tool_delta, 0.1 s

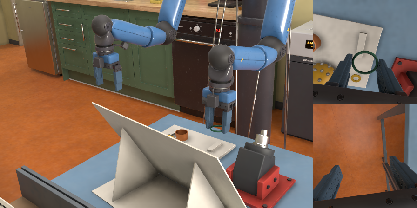R -211 520 1400, 0 100 0, 76 0 -65, 94. L 159 576 1113, -5 100 -6, 76 0 -65, 49. Camera 1449, -2 40 92, 100 6 0

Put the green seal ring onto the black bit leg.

R500500500 L496523471500491500492
